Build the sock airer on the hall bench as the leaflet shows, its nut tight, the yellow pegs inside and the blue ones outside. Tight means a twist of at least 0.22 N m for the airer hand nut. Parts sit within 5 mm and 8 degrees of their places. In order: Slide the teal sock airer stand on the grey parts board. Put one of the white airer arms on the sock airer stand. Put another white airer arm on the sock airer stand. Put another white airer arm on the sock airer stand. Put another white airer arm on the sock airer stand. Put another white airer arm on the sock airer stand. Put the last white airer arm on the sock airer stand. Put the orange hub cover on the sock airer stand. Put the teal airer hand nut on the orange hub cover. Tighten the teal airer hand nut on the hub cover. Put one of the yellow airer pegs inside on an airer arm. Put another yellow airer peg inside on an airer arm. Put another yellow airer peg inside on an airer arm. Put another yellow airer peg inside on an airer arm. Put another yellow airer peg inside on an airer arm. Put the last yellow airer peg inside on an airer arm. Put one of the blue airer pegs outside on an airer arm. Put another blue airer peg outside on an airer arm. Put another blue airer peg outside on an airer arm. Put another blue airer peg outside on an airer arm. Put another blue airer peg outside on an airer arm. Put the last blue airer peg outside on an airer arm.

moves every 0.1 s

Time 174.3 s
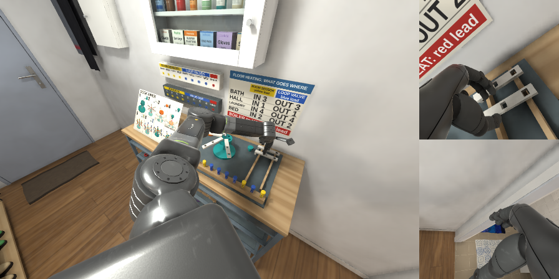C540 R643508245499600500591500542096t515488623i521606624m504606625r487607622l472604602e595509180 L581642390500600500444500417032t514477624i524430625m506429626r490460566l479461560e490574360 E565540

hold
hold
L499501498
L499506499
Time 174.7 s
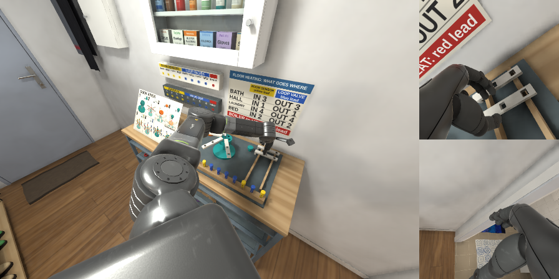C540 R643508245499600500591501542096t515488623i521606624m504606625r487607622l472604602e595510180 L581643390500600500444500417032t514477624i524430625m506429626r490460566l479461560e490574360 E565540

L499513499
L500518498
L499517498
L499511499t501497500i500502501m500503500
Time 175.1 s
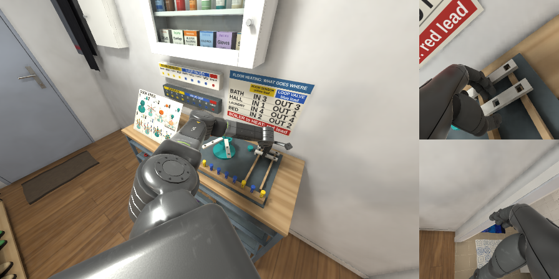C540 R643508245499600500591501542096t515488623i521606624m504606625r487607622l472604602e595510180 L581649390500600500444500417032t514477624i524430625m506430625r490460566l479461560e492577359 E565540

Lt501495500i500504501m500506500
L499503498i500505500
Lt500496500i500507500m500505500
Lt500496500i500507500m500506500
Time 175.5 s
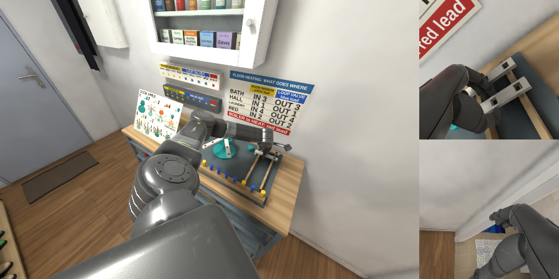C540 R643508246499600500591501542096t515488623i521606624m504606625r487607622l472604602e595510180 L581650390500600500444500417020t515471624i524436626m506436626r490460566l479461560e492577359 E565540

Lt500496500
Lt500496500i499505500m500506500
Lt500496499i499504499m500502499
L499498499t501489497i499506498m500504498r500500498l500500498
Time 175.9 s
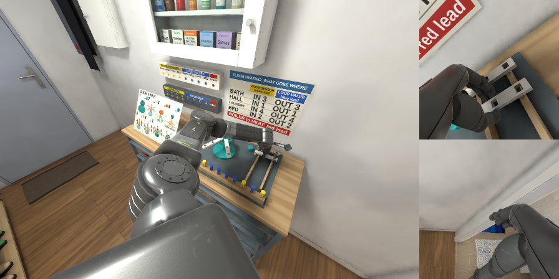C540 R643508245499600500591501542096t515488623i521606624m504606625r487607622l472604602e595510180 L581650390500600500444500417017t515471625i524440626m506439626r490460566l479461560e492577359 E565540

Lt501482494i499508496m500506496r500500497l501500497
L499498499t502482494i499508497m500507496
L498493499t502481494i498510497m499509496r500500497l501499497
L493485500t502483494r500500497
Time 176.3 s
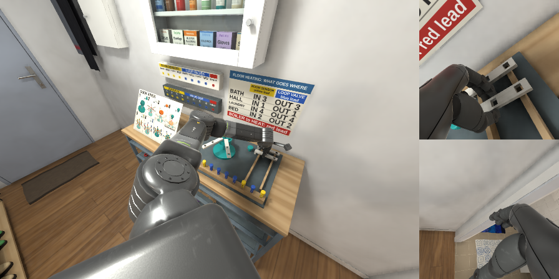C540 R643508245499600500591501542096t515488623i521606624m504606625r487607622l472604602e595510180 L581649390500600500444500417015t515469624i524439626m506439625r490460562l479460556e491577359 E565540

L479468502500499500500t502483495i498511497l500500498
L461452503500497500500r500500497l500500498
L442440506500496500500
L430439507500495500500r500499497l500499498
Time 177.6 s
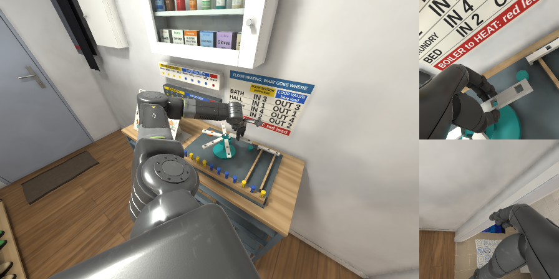C540 R643508245499600500591501542096t515488623i521606624m504606625r487607622l472604602e595510180 L541621395500600500453500412015t515470624i524440626m506439625r490458556l478458551e453558357 E565540

hold
hold
L500498499500498498500
L500499499500497497500
L500501498500497497500
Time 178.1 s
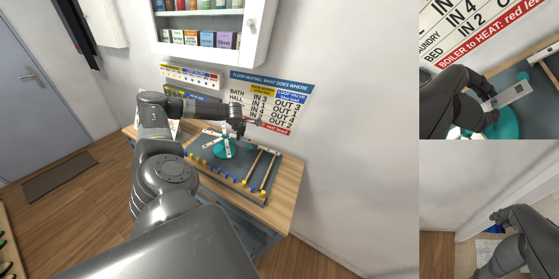C540 R643508245499600500591501542096t515488623i521606624m504606625r487607622l472604602e595510180 L541621395502600500455501411015t515470624i524440626m506439625r490458556l478458551e452558357 E565540

L499503498
L499504499
L499505499
L500505499
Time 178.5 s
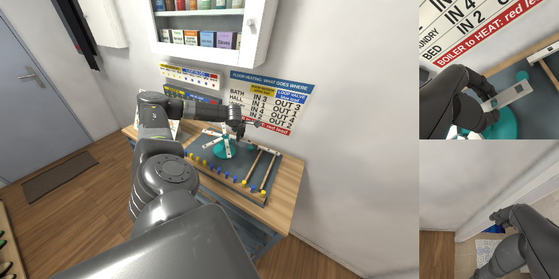C540 R643508245499600500591501542096t515488623i521606624m504606625r487607622l472604602e595510180 L541624395503600500456501410015t515470624i524440626m506439625r490458556l478458551e453558357 E565540

L500505498
L500503498
hold
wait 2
L499500499
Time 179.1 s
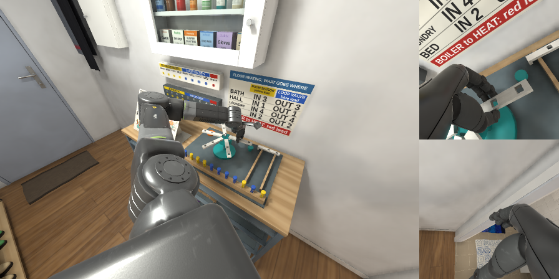C540 R643508245499600500591501542096t515488623i521606624m504606625r487607622l472604602e595510180 L541625395503600500456501410015t515470624i524440626m506439625r490458556l478458551e453558357 E565540

L499502499
L499504499500500499500t503482494r500499500
L500505499
L499505499
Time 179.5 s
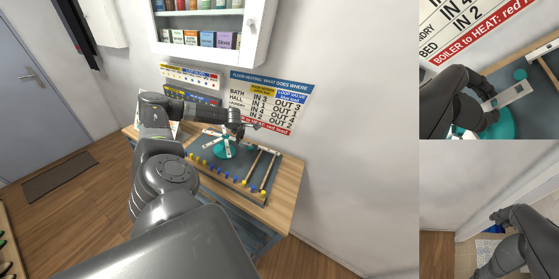C540 R643508245499600500591501542096t515488623i521606624m504606625r487607622l472604602e595510180 L541627395504600500456501410015t515470624i524440626m506439625r490457556l478458551e453558357 E565540

L499504499t502486496i498508497m500506497
L499502499t501495499i499503499m500502499
Lt500501500i500499500m500499500
Lt500501500i500499500m500499500
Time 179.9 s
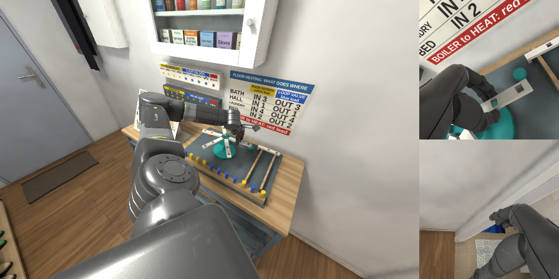C540 R643508245499600500591501542096t515488623i521606624m504606625r487607622l472604602e595510180 L541628395504600499456501410017t515471625i524439626m506439625r490457556l478458551e453559357 E565540

Lt500502500i500498500m500498500
Lt500502500i500498500m500498500
Lt500505500i500493500m500494500r500501501l500501501
Lt500506500i500491500m500492500r500500503l501502503
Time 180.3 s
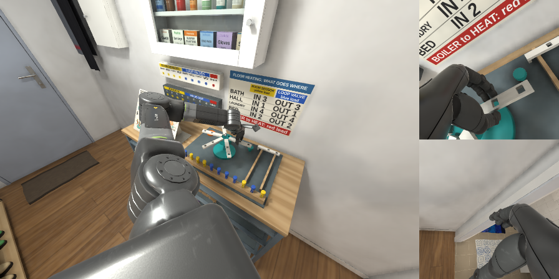C540 R643508245499600500591501542096t515488623i521606624m504606625r487607622l472604602e595510180 L541628395504600499456501410023t515474625i524436626m506436625r490457556l478459551e453559357 E565540

Lt500504500i500493499m500494500r500501504l501502505
Lt500501500r500501503
Lr500503504
Lr500502504l500500502
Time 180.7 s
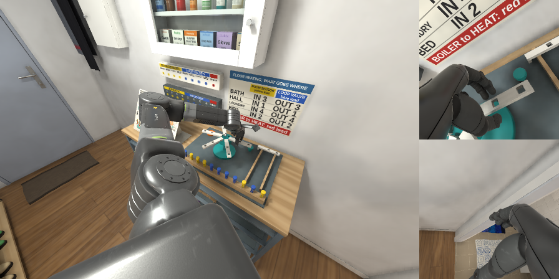C540 R643508245499600500591501542096t515488623i521606624m504606625r487607622l472604602e595510180 L541628395504600499456501410033t515477625i524429625m506430626r490459561l479461556e453559357 E565540

L500497498
L502492499r500500502l500500502
L507485499i500501500r500500502
L521478501500502500500r500500502l500500502
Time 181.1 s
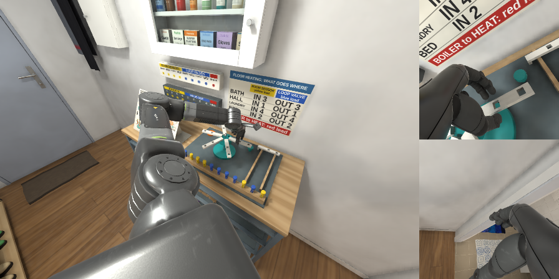C540 R643508245499600500591501542096t515488623i521606624m504606625r487607622l472604602e595510180 L542626395504600500456501410033t515477625i524429625m506430626r490460564l478461558e454559358 E565540

L538476503500503501500
L557487505500505501500l501500501e549514512
L570504507501506502500
L576527508501507502500
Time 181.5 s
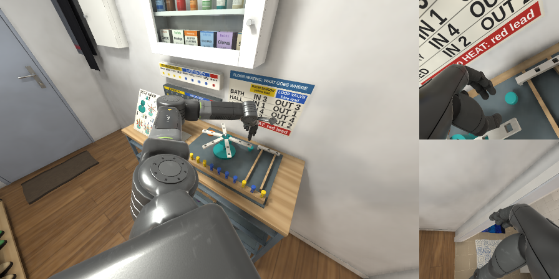C540 R643508245500600500591500542096t515488623i521606624m504606625r487607622l472604602e596510180 L561622397503600499451500413032t515477625i524430625m506430626r490460566l479461559e470564361 E565540

L574544507501506502500
L561549505501505501500
L545542503501503501500
L524527501501502500500
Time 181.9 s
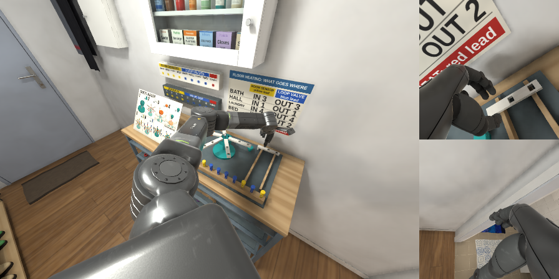C540 R643508245499600500591501542096t515488623i521606624m504606625r487607622l472604602e594509180 L585638400499600499445499417032t515477625i524430625m506430626r490460566l479461559e496574359 E565540

L510512500
L501503500
hold
hold
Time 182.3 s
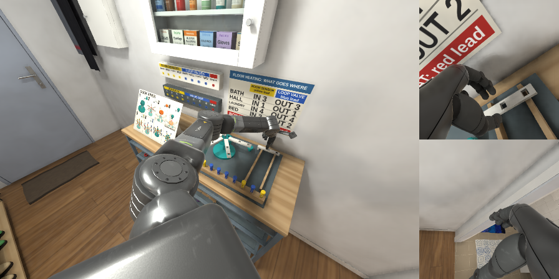C540 R643508245500600500591500542096t515488623i521606624m504606625r487607622l472604602e595509180 L588642400500600499444499417032t515477625i524430625m506430626r490460566l479461559e500576358 E565540

hold
L500502498
L499506498
L499513499
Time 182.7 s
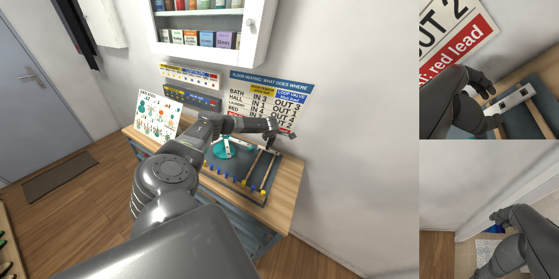C540 R643508245499600500591501542096t515488623i521606624m504606625r487607622l472604602e595509180 L588643400500600499444499417032t515477625i524430625m506430626r490460566l479461559e500576357 E565540

L499517499e506505497
L499516499
L499510499t500497500i500502500m500503500
L499505499t500494500i500504500m500505500
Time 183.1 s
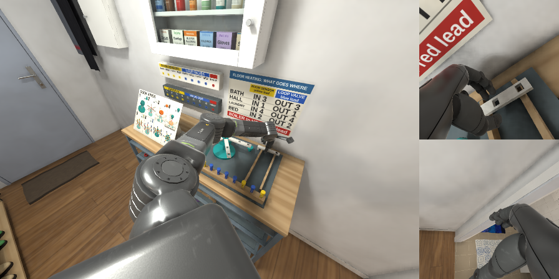C540 R643508245499600500591501542096t515488623i521606624m504606625r487607622l472604602e595510180 L588649400500600499444499417031t515476625i524430625m506430626r490460566l479461559e501578356 E565540

Li500504500m500505500
Lt500495500i500504500m500506500
Lt500495500i500504500m500506500
Li500504500m500506500
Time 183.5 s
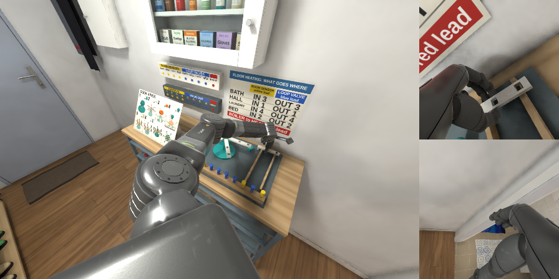C540 R643508245499600500591501542096t515488623i521606624m504606625r487607622l472604602e595510180 L588650400500600499444500417019t515470625i524435625m506437626r490460566l479461559e501579356 E565540

Lt500500499i500505500m500501499
Lt500500499i500505500m500500499
Lt500494499i499501500m500504499
Lt501486497i499502499m500507498r500499498l500500498
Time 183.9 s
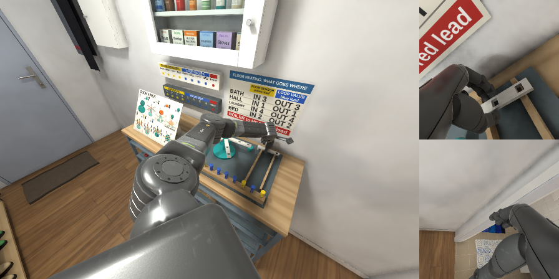C540 R643508245499600500591501542096t515488623i521606624m504606625r487607622l472604602e595510180 L588650400500600499444500417018t515471624i524439626m506438625r490460566l479461559e501579356 E565540

Lt502480495i498505498m500509497r500500497
Lt502480494i499507497m499510496l501500497
Li499508497r500500497
L498493499501499500500r500500497l501499498
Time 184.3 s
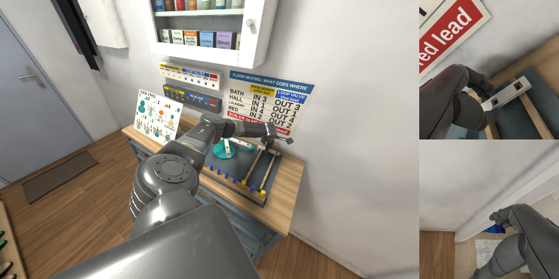C540 R643508245499600500591501542096t515488623i521606624m504606625r487607622l472604602e595510180 L588650400500600499444500417015t515468625i524438625m506439626r490460563l479461556e501579356 E565540

L495485500501497500500l500500498
L484467503500489500500r500500497l500500498
L470451507500480500500
L455439511500470500500t501482494r500499497l500499498
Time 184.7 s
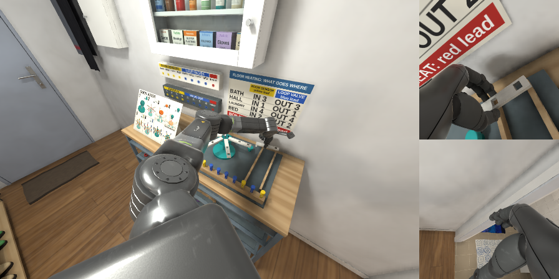C540 R643508245499600500591501542096t515488623i521606624m504606625r487607622l472604602e595510180 L583640401500600500455500411015t515468625i524438625m506439626r490460560l479460554e496575358 E565540

L444438514500462500500
L437450516500457500500e474477507
L436466517499456501500m500511495r500499498l500499498
L437483517499457501500
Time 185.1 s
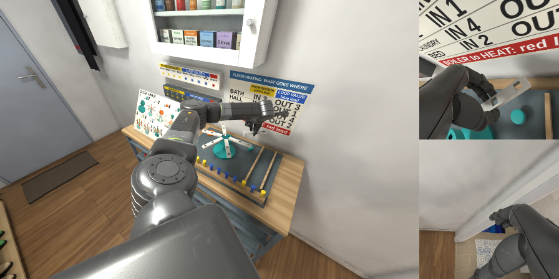C540 R643508245499600500591501542096t515488623i521606624m504606625r487607622l472604602e595509180 L561621408501600500506500400015t515468625i524438625m506439626r490459557l478459552e485566362 E565540

L440492516499459501500
L451499512500467501500r499498499
L464501508500476501500
L480503504500487501500
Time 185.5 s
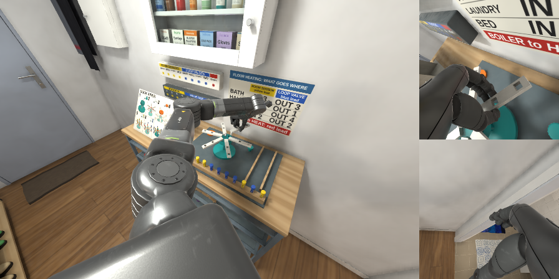C540 R643508245499600500591501542096t515488623i521606624m504606625r487607622l472604602e595509180 L542620413501600500548500412015t515468625i524438625m507439626r490457556l478459551e480565362 E565540

L491503501500494501500
hold
L500500498
hold
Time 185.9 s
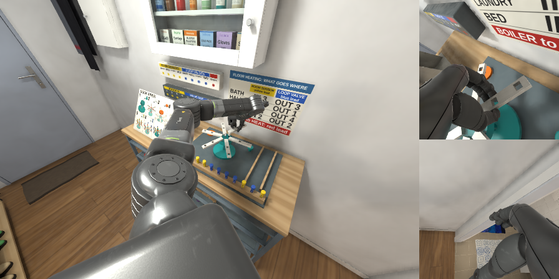C540 R643508245499600500591501542096t515488623i521606624m504606625r487607622l472604602e595509180 L540621414500600500553500415015t515468625i524438625m507439626r490457556l478459551e480566362 E565540

hold
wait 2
L500498498500501501500
L500499498500502501500
L500501498500502501500
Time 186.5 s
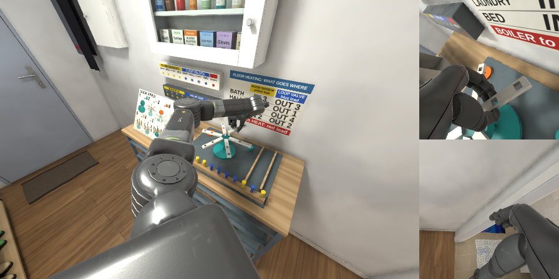C540 R643508245499600500591501542096t515488623i521606624m504606625r487607622l472604602e595509180 L540621414499600500551500414015t515468625i524438625m507439626r490457556l478459551e480566362 E565540

L499503499
L499505499
L499505499
L500505498
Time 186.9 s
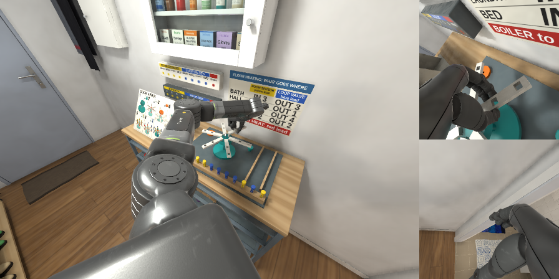C540 R643508245499600500591501542096t515488623i521606624m504606625r487607622l472604602e595509180 L540624414498600500551501414015t515468625i524438625m507439626r490457556l478459551e480566362 E565540

L500503498
hold
L499499499
hold
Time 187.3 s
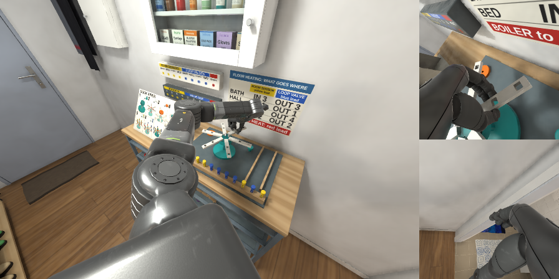C540 R643508245499600500591501542096t515488623i521606624m504606625r487607622l472604602e595509180 L540625414498600500551501414015t515468625i524438625m507439626r490457556l478459551e481567361 E565540

hold
hold
L499500499
L499502499
L499504499
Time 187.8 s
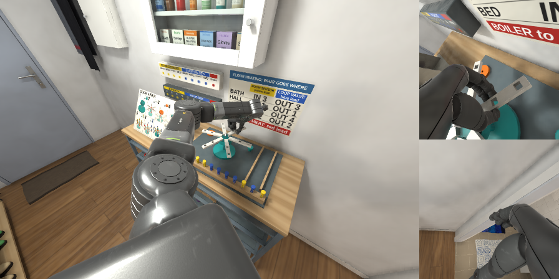C540 R643508245499600500591501542096t515488623i521606624m504606625r487607622l472604602e595509180 L540626414498600500551501414015t515468625i524438625m507439626r490457556l478459551e480567361 E565540

L500505498
L500505498
L499504498t500487496i499505499m499509496
Lt500495499i500502500m500503499
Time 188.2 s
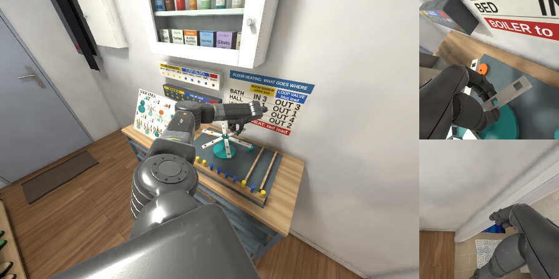C540 R643508245499600500591501542096t515488623i521606624m504606625r487607622l472604602e595509180 L540628414498600500551501414015t515469625i524438625m507439626r490457556l478459551e481568361 E565540

Lt500501500i500499500m500499500
Lt500501500i500499500
Lt500501500i500498500m500498500
Lt500502500i500497500m500498500
Lt500505500i500494500m500493500r500501501l500501501
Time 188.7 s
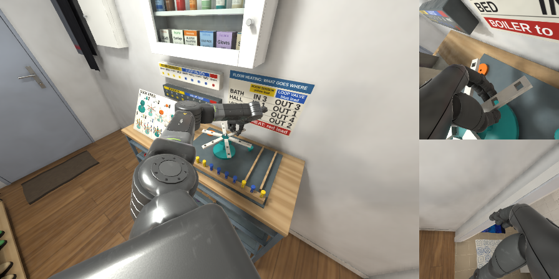C540 R643508245499600500591501542096t515488623i521606624m504606625r487607622l472604602e595509180 L540628414498600500551501414020t515471625i524436625m507436626r490457556l478459551e481568361 E565540

Lt500507500i500494500m500493500r500501502l501502503
Lt500505500r500502506l501502505
Lr500501504
hold
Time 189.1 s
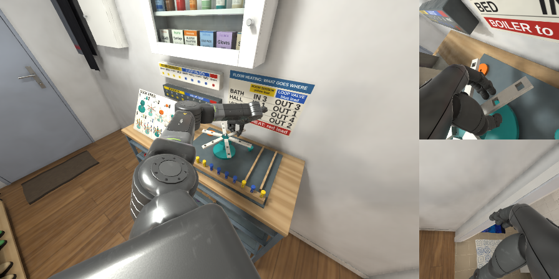C540 R643508245499600500591501542096t515488623i521606624m504606625r487607622l472604602e595509180 L540628414498600500551501414032t515477625i524430625m507430626r490459561l479461555e481568361 E565540

Lr500502503l500500502
L500497499r500502503
L499492500r500501503l500500502
L495485503500502499500t500501499i500498500m499499499r500500502
L484471514500508499500t500504499i500496500m499496499l501500502
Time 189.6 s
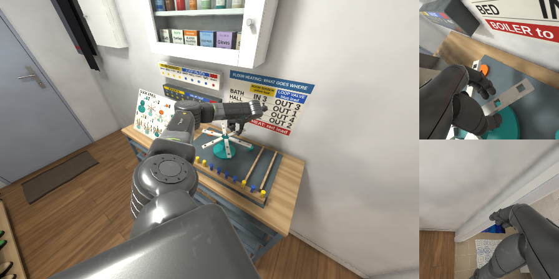C540 R643508245499600500591501542096t515488623i521606624m504606625r487607622l472604602e595509180 L539626414499600500550500413033t515477625i524429625m507429626r490461564l478461558e480567361 E565540

L471463526500514499500t500501500i500499500m500499500r500499501
L458470538500520499500t500506500i500494500m500494500r500499501
L449490546500525500500t500503500i500497500m500497500r500499501
L444518551500528500500t500508500i500492500m500492500
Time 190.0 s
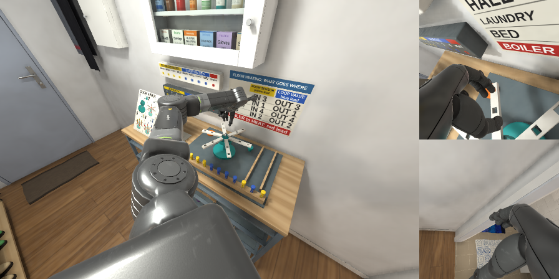C540 R643508245499600500591500542096t515488623i521606624m504606625r487607622l472604602e595509180 L526616428499600499528499404043t515482624i524424626m506424625r490460566l479461559e466562361 E565540

L445540552500528499500t500501500i500499500m500499500
L451556545501524499500t500506500i500494500m500494500
L461560536501519499500t500502500i500499500m500498500
L475554522502512499500t500507500i500493500m500493500e517518503
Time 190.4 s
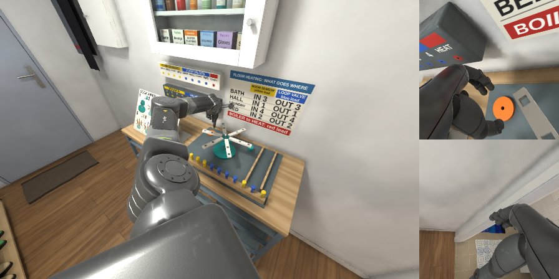C540 R643508245500600500591500542096t515488623i521606624m504606625r487607622l472604602e596510180 L508635445499600498496498400053t515487624i524419626m506419625r490460566l479461559e462564359 E565540

L487542510t500510500i500491500m500491500
L496523502
L499511499
L500502499500500500500m500498500
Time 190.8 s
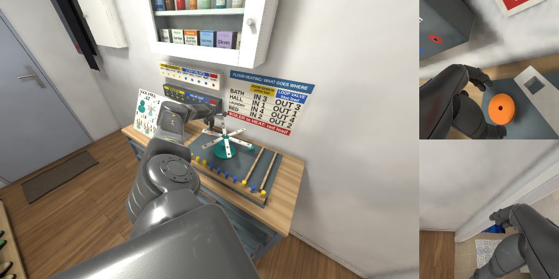C540 R643508245499600500591501542096t515488623i521606624m504606625r487607622l472604602e595510180 L504647449500600500491500400071t515496624i524411626m506410625r490460566l479461559e466569360 E565540

hold
hold
hold
hold
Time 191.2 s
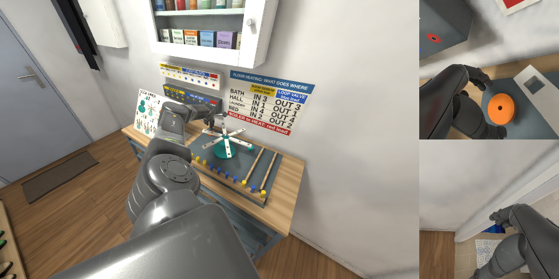C540 R643508245499600500591501542096t515488623i521606624m504606625r487607622l472604602e595510180 L504647449500600500491500400072t515497624i524410626m506410625r490460566l479461559e467569360 E565540

L499501498
L499505498
L499512498
L500516498
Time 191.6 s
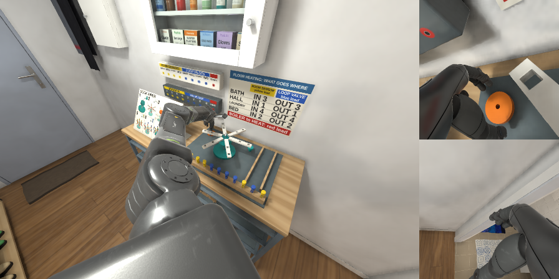C540 R643508245499600500591500542096t515488623i521606624m504606625r487607622l472604602e595510180 L504651449500600499491499400072t515497624i524410626m506410625r490460566l479461559e468570360 E565540

L500515498
L500510498
L500504498
hold
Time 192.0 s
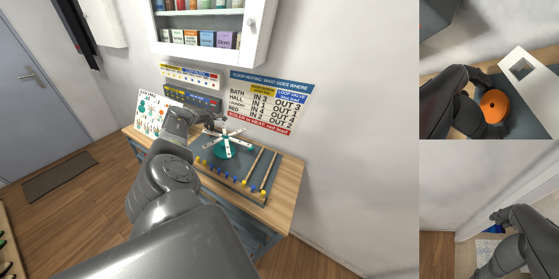C540 R643508245499600500591501542096t515488623i521606624m504606625r487607622l472604602e595510180 L504654449500600500491500400072t515497624i524410626m506410625r490460566l479461559e470573360 E565540

hold
Lt500497500i500502500m500503500
Lt500495500i500504500m500505500
L499500498t500495500
Lt500495500i500504500m500505500
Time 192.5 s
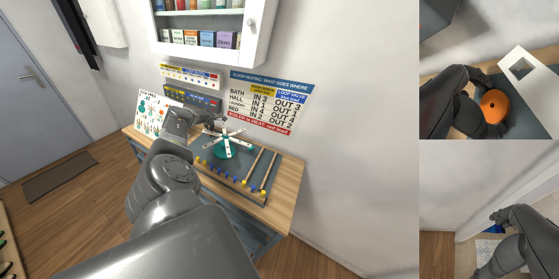C540 R643508245499600500591501542096t515488623i521606624m504606625r487607622l472604602e595510180 L504654449500600500491500400066t515493624i524414626m506411625r490460566l479461559e470573360 E565540

Lt500495500i500504500m500505500
Li500504500
Lt500496500i499505500m500505500
Lt500496500m500505500
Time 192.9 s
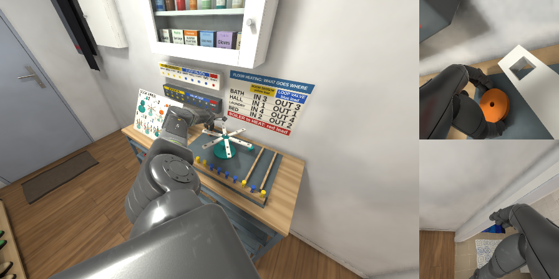C540 R643508245499600500591501542096t515488623i521606624m504606625r487607622l472604602e595510180 L504654449500600500491500400059t515489624i524416626m506414625r490460566l479461559e470573360 E565540

Lt500496500i499505500m500505500
Lt500496500i500505500m500505500
Lt500496500m500505500
Lt500501500m500499500
Li500505500m500499500
Li500500499m500500501
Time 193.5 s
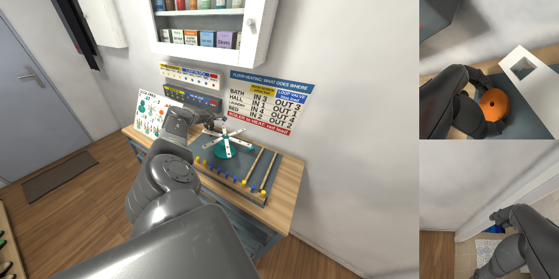C540 R643508245499600500591501542096t515488623i521606624m504606625r487607622l472604602e595510180 L504654449500600500491500400055t515488624i524418626m506418625r490460566l479461559e470573360 E565540

Lt500493500i499503500m500504500r500500499
Lt501486498i499506499m500507499r500500497l500500498
Lt501481497i499509499m500510498
L500498497r500500497l501500497
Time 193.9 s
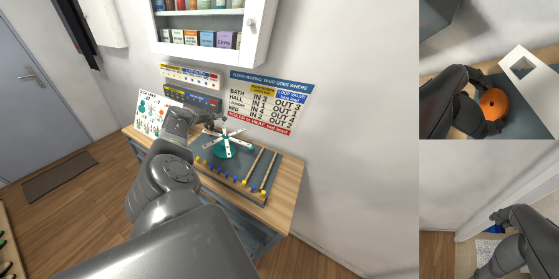C540 R643508245499600500591501542096t515488623i521606624m504606625r487607622l472604602e595510180 L504654449500600500491500400051t515485624i524419625m506419625r490460564l479461558e470573360 E565540

L500493497i499511499m500511498r500500497
L500480498l501499498
L500460498t501483498r500500497l500500498
L502444492500501500500
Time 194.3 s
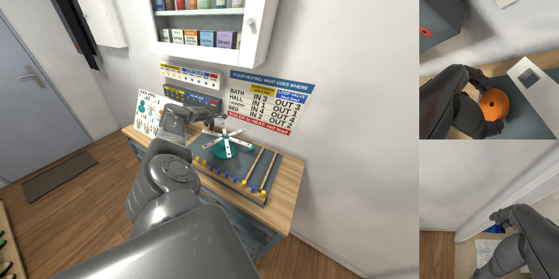C540 R643508245499600500591501542096t515488623i521606624m504606625r487607622l472604602e595509180 L504648448500600500491500400051t515486624i524420625m507420625r490460561l479460555e467569359 E565540

L507434480500502500500i499509499m499509498r500499497l500500498
L514433465500504500500
L522436448500506500500t501481497r500499498l500499498
L528448435500508500500
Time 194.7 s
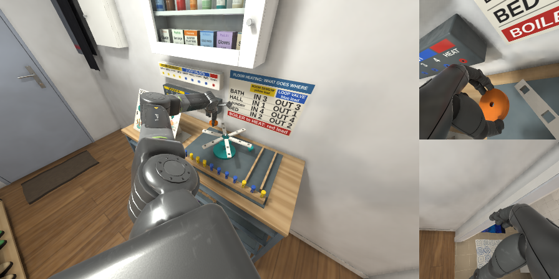C540 R643508245499600500591501542096t515488623i521606624m504606625r487607622l472604602e596510180 L509624437500600500487500401051t515486624i523421625m506421625r490459558l479460553e452558357 E565540

L531465428499508500500i500508499r500499498l500499498
L530482430499508500500
L528493437499508500500
L522500451499506500500r499499499l500499499
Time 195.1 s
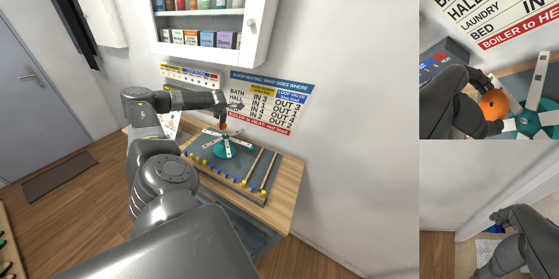C540 R643508245499600500591501542096t515488623i521606624m504606625r487607622l472604602e595510180 L520614412500600501477501403051t515486624i524421625m506421625r490458556l478459551e444553353 E565540

L514504468499504500500
L507506483
hold
hold
